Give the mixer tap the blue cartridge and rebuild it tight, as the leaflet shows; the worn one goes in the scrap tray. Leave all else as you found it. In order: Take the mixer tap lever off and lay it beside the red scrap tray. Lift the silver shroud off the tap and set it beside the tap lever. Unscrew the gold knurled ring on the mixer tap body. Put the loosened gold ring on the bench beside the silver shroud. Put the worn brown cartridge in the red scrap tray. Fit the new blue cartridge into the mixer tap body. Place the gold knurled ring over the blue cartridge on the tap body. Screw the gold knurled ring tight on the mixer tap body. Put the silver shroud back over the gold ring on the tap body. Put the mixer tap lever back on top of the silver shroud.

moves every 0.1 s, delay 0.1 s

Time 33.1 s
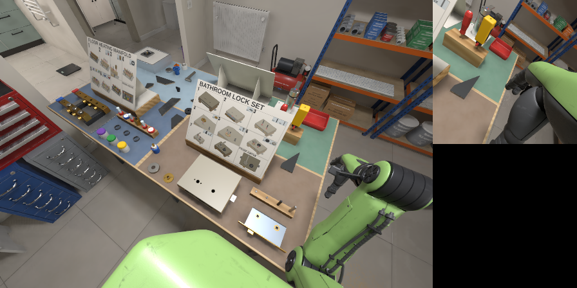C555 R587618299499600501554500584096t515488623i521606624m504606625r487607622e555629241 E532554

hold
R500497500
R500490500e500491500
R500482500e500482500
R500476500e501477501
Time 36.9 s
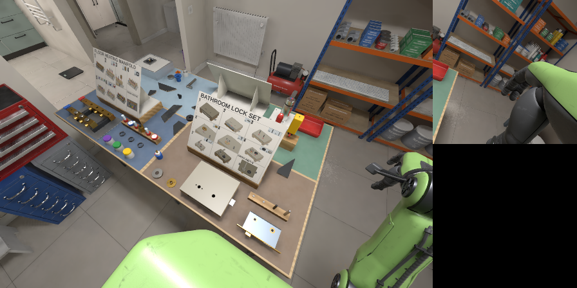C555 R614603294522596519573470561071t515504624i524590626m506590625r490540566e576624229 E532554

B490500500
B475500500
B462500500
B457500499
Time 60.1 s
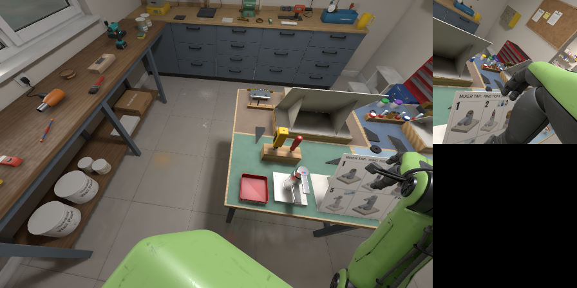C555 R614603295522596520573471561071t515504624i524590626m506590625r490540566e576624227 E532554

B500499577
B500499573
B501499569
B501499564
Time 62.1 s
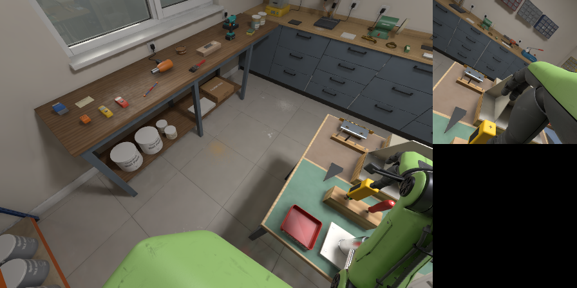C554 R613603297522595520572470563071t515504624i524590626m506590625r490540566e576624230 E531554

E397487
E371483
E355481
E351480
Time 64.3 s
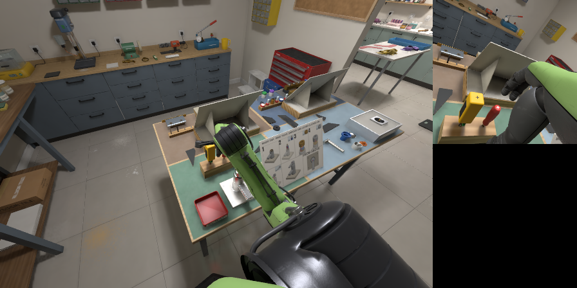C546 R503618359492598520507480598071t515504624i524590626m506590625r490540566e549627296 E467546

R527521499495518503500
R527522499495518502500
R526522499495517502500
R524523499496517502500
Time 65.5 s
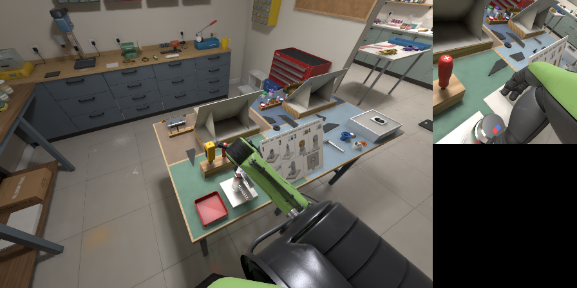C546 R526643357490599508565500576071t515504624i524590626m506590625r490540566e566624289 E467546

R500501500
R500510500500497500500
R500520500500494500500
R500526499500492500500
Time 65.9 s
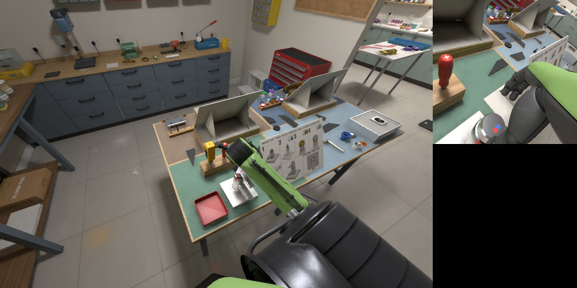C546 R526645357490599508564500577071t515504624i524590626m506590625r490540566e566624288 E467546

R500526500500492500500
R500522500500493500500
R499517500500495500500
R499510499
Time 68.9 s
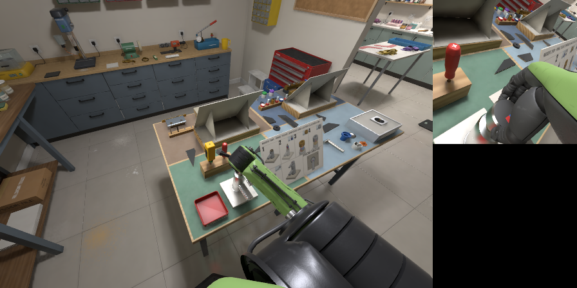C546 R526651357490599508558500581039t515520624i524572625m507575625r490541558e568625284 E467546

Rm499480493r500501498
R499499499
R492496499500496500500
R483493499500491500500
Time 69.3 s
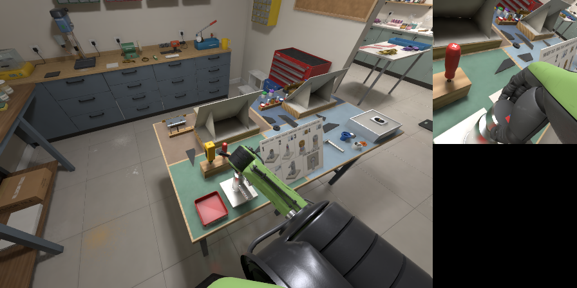C546 R526651357490599508558500582039t516520624i524572625m506575625r490542556e568625284 E467546

R474491500500486500500
R469492499500483500500
R465492499500482500500
R463493499500482500500
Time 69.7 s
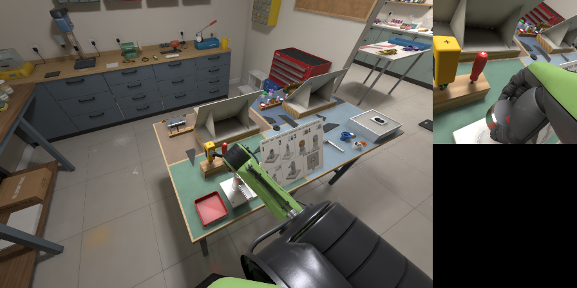C546 R515647357488599505539500592039t516520624i524572625m506575625r490542556e562628284 E467546

R462494500500482500500
R461497499500482500500
R459500499500481500500
R458503499500481500500
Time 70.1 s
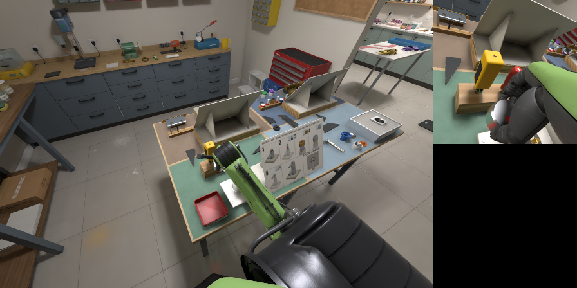C546 R499645357488599501513500599039t516520624i524572625m506575625r490542556e549632284 E467546

R457508499500482501500
R456513499500482501500
R455521499500482501500t503540485i498479494r500501500
R457528498500483501500
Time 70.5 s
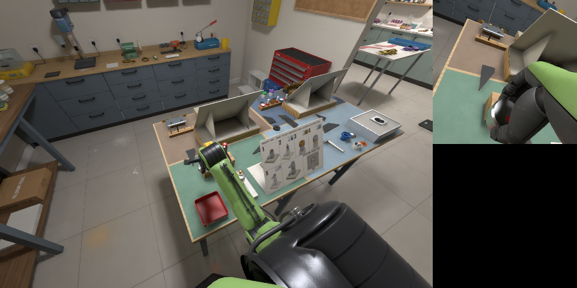C546 R481650357487599498486500599039t516520624i524572625m506575625r490542556e533635282 E467546

R462536497500485500500
R468542497501488500500
R476547498501491501500
R483550498500494501500
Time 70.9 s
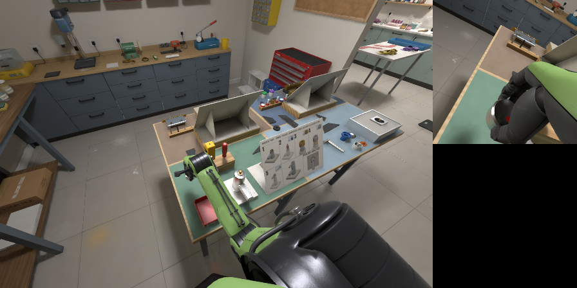C546 R466665356488599496466500594039t515520624i524572625m506575625r490543556e522636278 E467546

R490551499500497500500
R495551500500498500500
R499545500
R501537500
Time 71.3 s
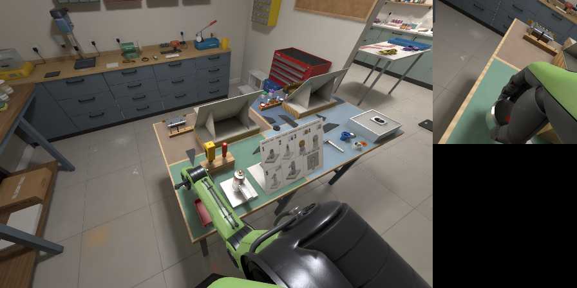C546 R462687356489599495461500592039t515520624i524572625m506575625r490543556e519636275 E467546

R502526500
R502516500
R502507500
hold
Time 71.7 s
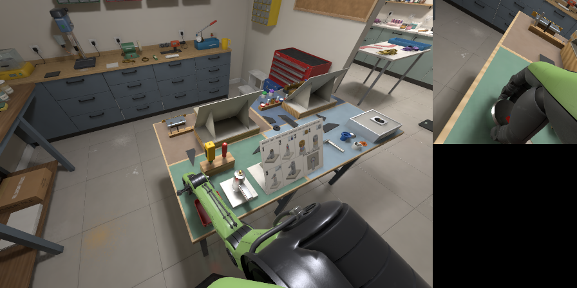C546 R462696356488599495462500592039t515520624i524572625m506575625r490543556e518636276 E467546

hold
hold
Rt501521495i499489498m500489497
Rt499500500i500499500m500499500
R500501500t500499500i500502500m500501500
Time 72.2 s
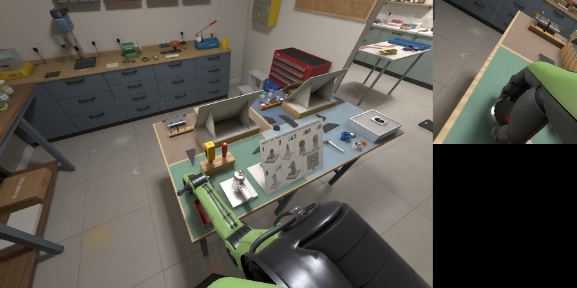C546 R462696356488599495462500592039t515520624i524572625m506575625r490543556e518636276 E467546

Rt500498500i500503500m500503500
Rt500498500i500504500m500504500
Rt500492500i500507500m500508500r500499502
Rt500487500i499512500m500512500r500498506
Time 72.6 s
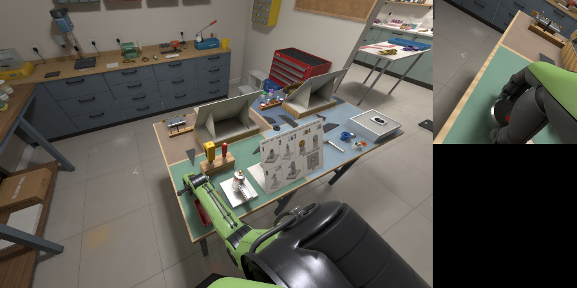C546 R462697356489599495462500592045t515517624i525576625m506578625r490543556e518636276 E467546

Rt500490500m500508500r500497507
Rt500495500m500503500r500498506
Rr500499504
R500491500t500495500i500506500m500505500r500500503
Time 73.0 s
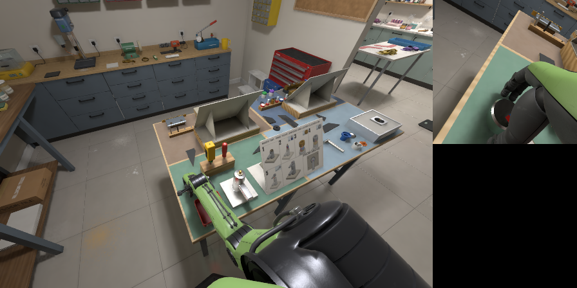C546 R462697356488599495462500592067t515505625i524587625m506588625r490540563e518636276 E467546

R500476500
R501462501
R503453500500500499500
R507449500500500498500
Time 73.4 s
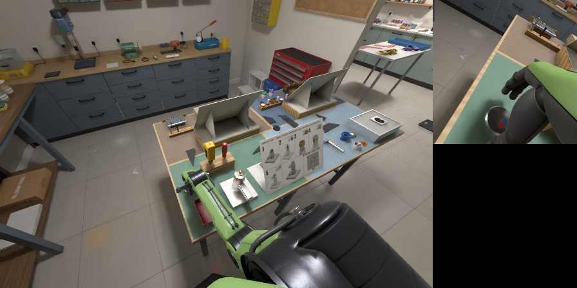C546 R462688356488599495462500592077t515501625i524593625m506593625r490540566e519636275 E467546

R510448500500501498500
R515448500500503498500
R521450500499506498500
R529455500499509498500
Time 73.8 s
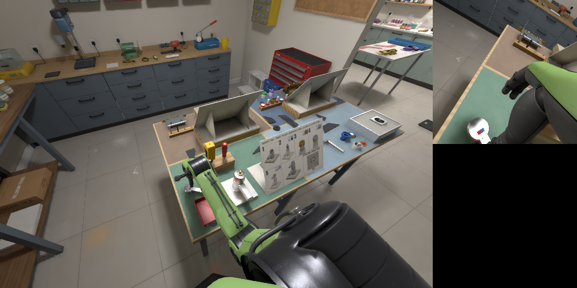C546 R467666356491599496464500593078t515500625i524593625m506593625r490540566e521636277 E467546

R536460500500512498500
R541466501500514498500
R544472502500516498500
R545479503500518498500
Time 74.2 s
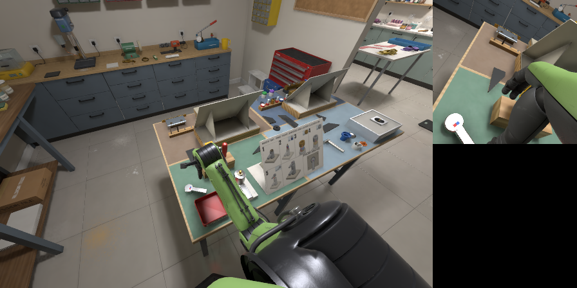C546 R481649356492600498479501598078t515500625i524593625m506593625r490540566e530635282 E467546

R544485503500519498500
R543491503500519498500
R542497502500519498500
R541502501499519498500
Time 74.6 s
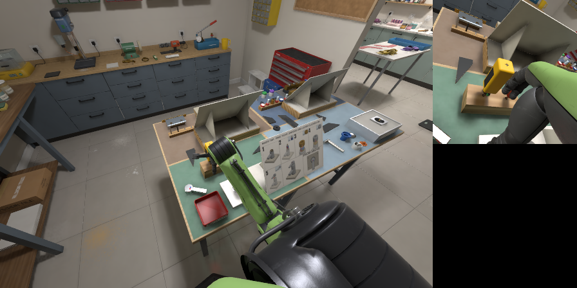C546 R499642357494600500506501600078t515500625i524593625m506593625r490540566e545632287 E467546

R540505501500518498500
R539511502500518497500
R538517502500517497500
R532522502500513498500
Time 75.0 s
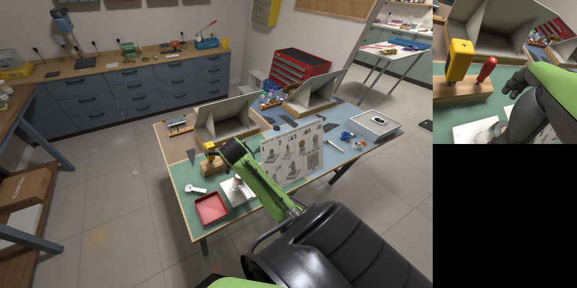C546 R516644357497600501532500595078t515500625i524593625m506593625r490540566e558628288 E467546

R523525501
R513520500
R505510500500500499500
hold
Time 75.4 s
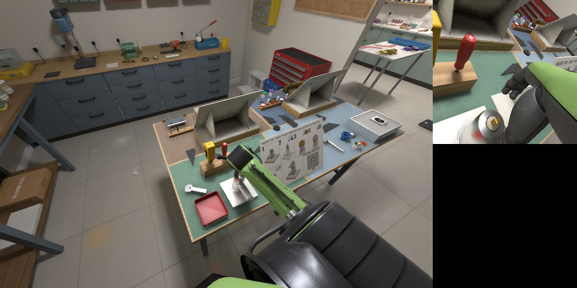C546 R526654357499600501543500590078t515500625i524593625m506593625r490540566e567626284 E467546

hold
R500500500500500500500
R500505499500498500500
R500514499500495500500
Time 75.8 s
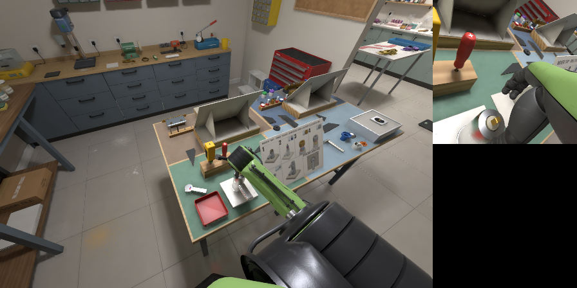C546 R527654357500600501543500590078t515500625i524593625m506593625r490540566e567626284 E467546

R499522499500492500500
R499525499500491500500
R499524499500492500500
R500521500500494500500
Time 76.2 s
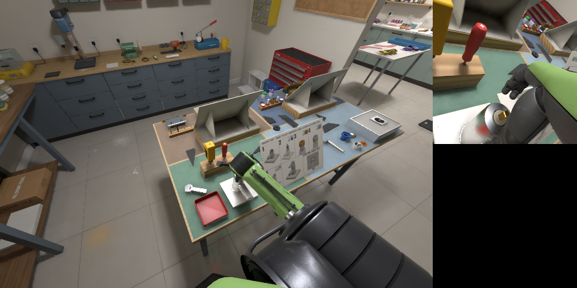C546 R526662357500600500534500594078t515500625i524593625m506593625r490540566e568627280 E467546

R500514500500496500500
R500506500
hold
hold
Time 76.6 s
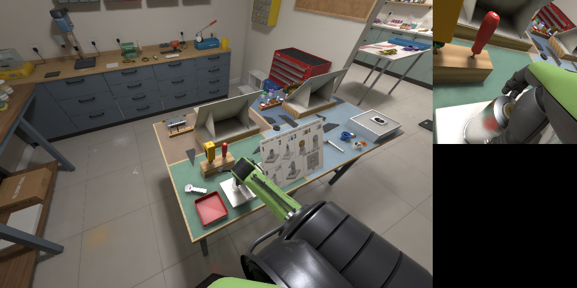C546 R526668357500600500528500596078t515500625i524593625m506593625r490540566e569627278 E467546

Rt500504500i500495500m500495500
hold
Rt500504500i500495500m500495500
Rt500504500i500495500m500495500
Rt500504500i500495500m500495500
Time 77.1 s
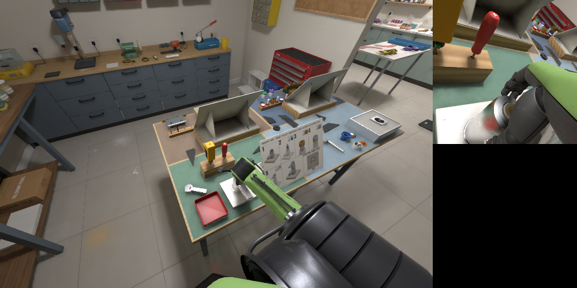C546 R526668357500600500528500596069t515504625i524588625m506588625r490540566e569627278 E467546

Rt500504500i500495500m500495500
Rt500504500i500495500m500495500
Rt500504500i500495500m500495500
Rt500504500i500495500m500495500
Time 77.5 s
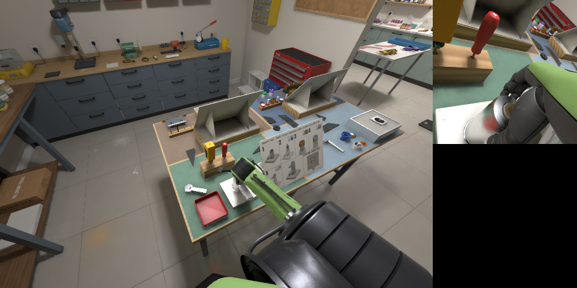C546 R526668357500600500528500596059t515508625i524582625m506582625r490540566e569627278 E467546

Rt500504500i500495500m500499500
Rt500504500i500495500
Rt500499500i500499500m500499500
Rt501515498i499493499m500492498r500500499
Rt502530494i498485497m500484496r500500497
Rt503541488i498479495m499479493
Rr500500497
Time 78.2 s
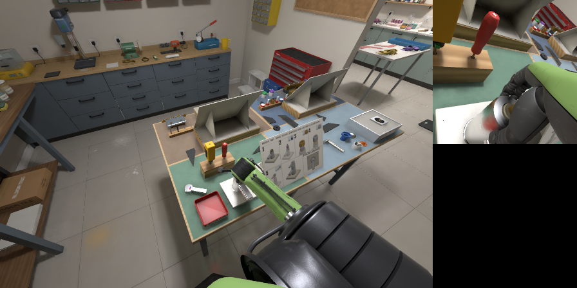C546 R526668357500600500528500596049t515514624i524577625m506579625r490540564e569627277 E467546

Rt503541487i498477495m499478493r500500497
R500500499
Rr500500497
hold
R500496499500501500500r500501497
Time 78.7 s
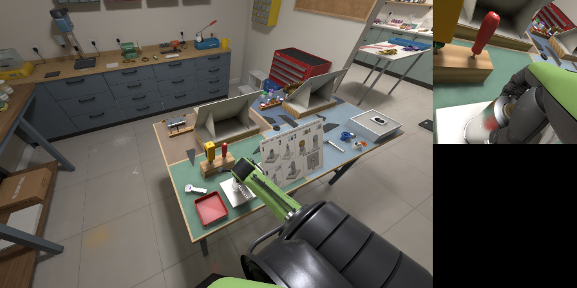C546 R526668357500600500528500596048t515515624i524577625m505578625r490540560e569627277 E467546

R500490499500503500500
R500481500501505500500
R500475500501507500500r500501499
R500471500500508500500
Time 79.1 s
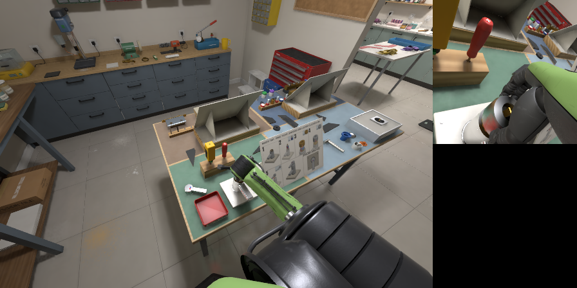C546 R527663357500600501533499595048t515515624i524577626m505578625r490541557e569627279 E467546

R500469499500508499500
R500475500500506499500r500501499
R500488500
R500497500500501500500
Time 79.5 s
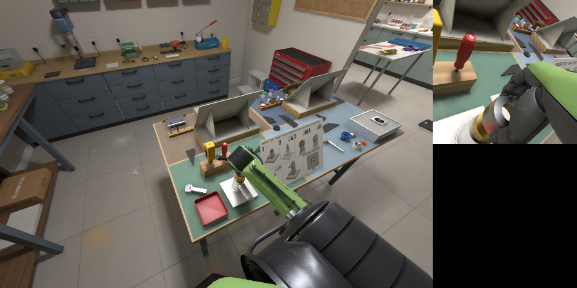C546 R527652357500600501542499591048t515515624i524576626m505578625r490542556e567625284 E467546

hold
hold
R496488501500501500500
R490474503500500500500
R481465506500496500500
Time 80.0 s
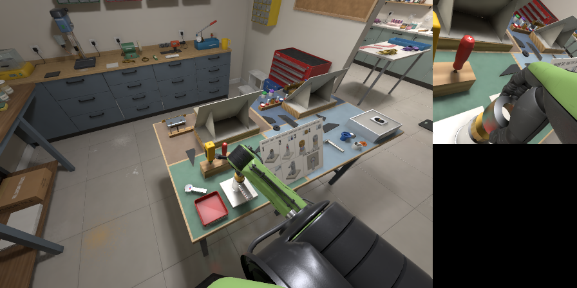C546 R526650357500600501543499590048t515515624i524576626m505578625r490543556e566625285 E467546

R473463509500491500500
R466465511499486500500
R462468512499483500500
R461474512499482500500
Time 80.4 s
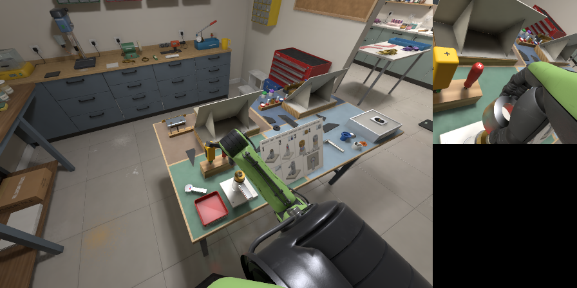C546 R516636361500600501532499595048t515515624i524576626m505578625r490543556e555626294 E467546

R460480512500482501500
R459486513500482501500
R458491513500482501500
R457499513500482501500
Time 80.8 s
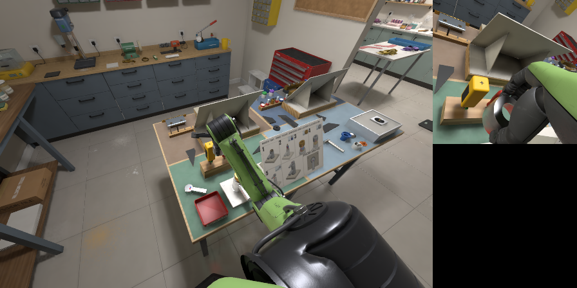C546 R499627366500600500506500600048t515515624i524576626m505578625r490543556e537625301 E467546

R456507513501482501500
R457518512501483501500
R460529511500485500500
R465538510500487500500
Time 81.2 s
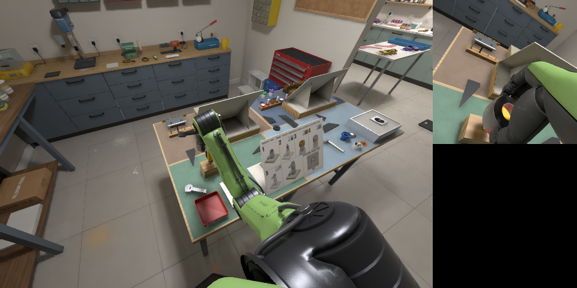C546 R481629372499600500480500598048t515515624i524576626m505578625r490543556e523625302 E467546

R471543508501490501500
R479549506501492501500
R485552505501494500500
R489554504500495500500
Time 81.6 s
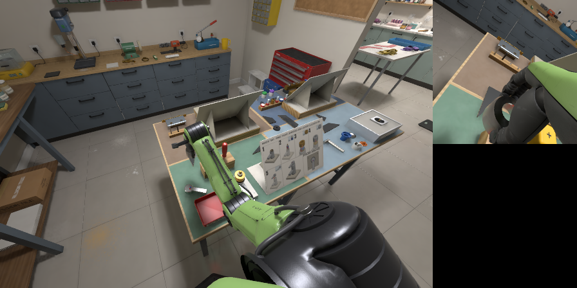C546 R469646376499600500465500594047t515515624i524576626m505578625r490543556e516627297 E467546

R491554502500496500500
R494555501501497500500
R496554500501498501500
R498553500
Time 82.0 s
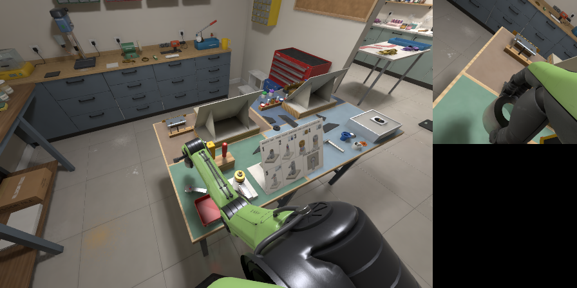C546 R464668377500600500458500591047t515515624i524576626m505578625r490543556e515628294 E467546

R500550501500499500500
R501543501
R501534501501499500500
R501524500
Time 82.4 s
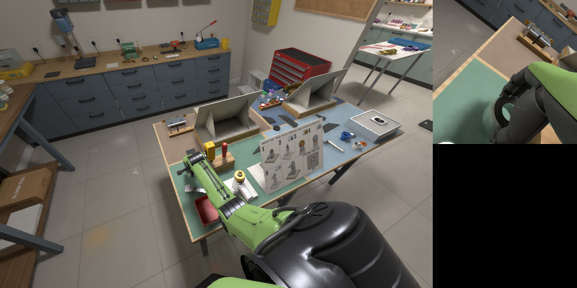C546 R463689378500600500457500590047t515515624i524576626m505578625r490543556e513627295 E467546

R500516500
R500508500500500500500
hold
hold
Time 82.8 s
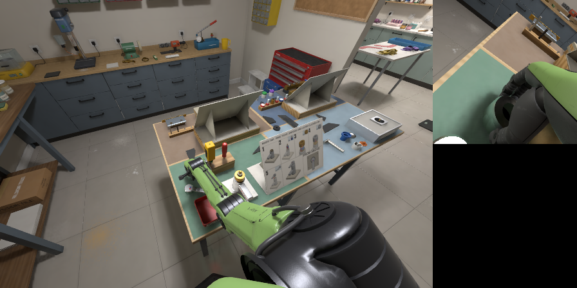C546 R463696378500600501456499590047t515515624i524576626m505578625r490543556e511626297 E467546

Rt502532492i498483496m501483496
Rt500511499i499494499m501494499
Rt500499500i500501500m500501500
Rt500498500i500502500m499502500
Rt500497500i500503500m499503500
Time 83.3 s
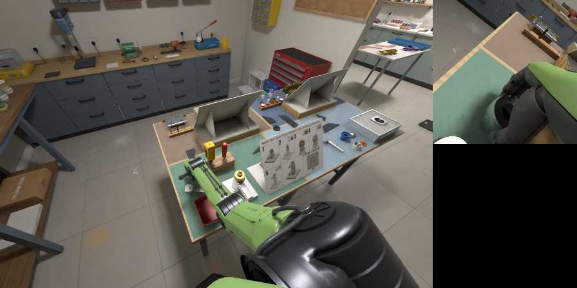C546 R463696378500600501456499590050t515513625i524577626m506579625r490543556e511626297 E467546

Rt500497500i500504500m500504500
Rt500489500i500511500m500512500r500498504
Rt500491500i500511500m501510500r500497506
Rt500494500m501505500r500498508
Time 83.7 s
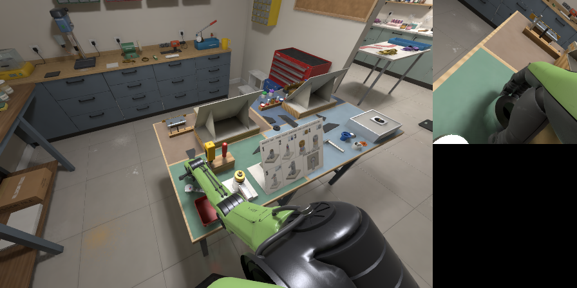C546 R463697378500600500456500590061t515508625i524583626m505585626r490542557e511626296 E467546

Rt500499500i499502500
R500497500t500503500i499498500m500497500r500500504
R499485500t500507500i499497500
R499470500500501500500t500502500i500498500
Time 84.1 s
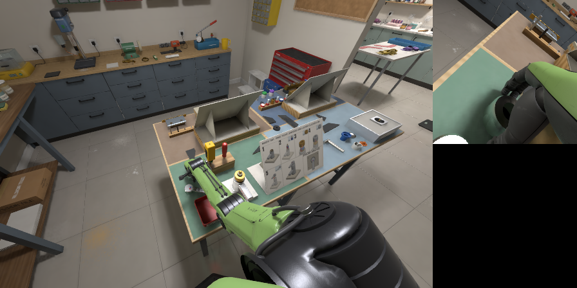C546 R463696378500600500456500590072t515503625i524590626m506590626r490540565e512626296 E467546

R501458500t500507500i500497500m500496499
R503452499500502500500t500498500i501500500m501500500
R503449498500503500500t500498500i500501500m500501500
R503447498499503500500
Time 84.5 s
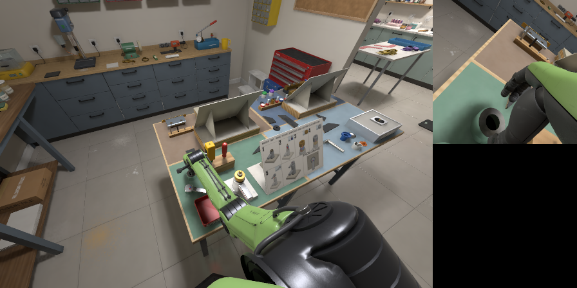C546 R464680378500600501457499590063t515509625i524587626m506586625r490540566e514628294 E467546

R505448498499503500500m500501500
R507449497500504500500
R511450495500504500500
R515450494499505500500
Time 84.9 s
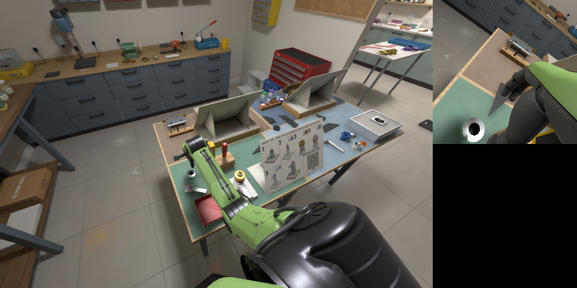C546 R466659377499600501462499592068t515505625i523588626m506588625r490540566e516628295 E467546

R519452493499507500500
R524456492499509500500
R531462491499512500500
R537469491499514500500
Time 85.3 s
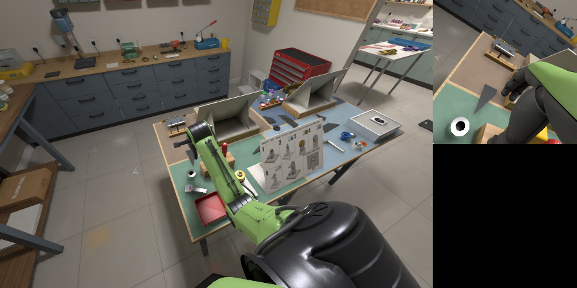C546 R474639373499600500471499596068t515505625i523588626m506588625r490540566e520627298 E467546

R541479489500516500500
R544489488500517499500
R545499487499518499500
R544507488499519499500
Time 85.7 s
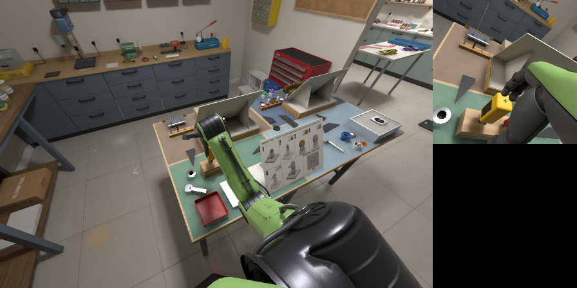C546 R491629369499600501493499600068t515505625i523588626m506588625r490540566e531626300 E467546

R542515488500518499500
R541520487500518499500
R540525487500517499500
R539530487500517499500
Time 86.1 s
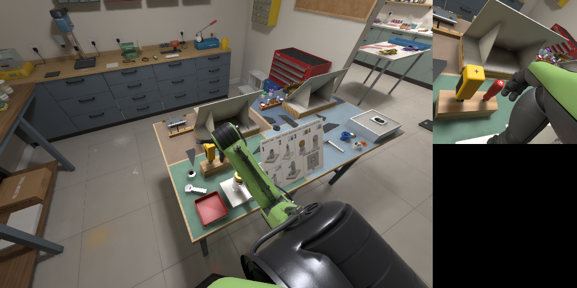C546 R508634363500600501519499598068t515505625i523588626m506588625r490540566e548627296 E467546

R536535488500514500500
R531538490500510500500
R521542494500502500500
R511543498500496500500
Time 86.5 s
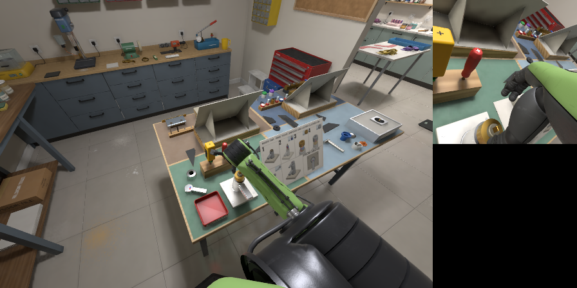C546 R523649358500600501539499592068t515505625i523588626m506588625r490540566e564626286 E467546

R504539499500493500500
R501532499500492500500
R500518499500495500500
R500506500
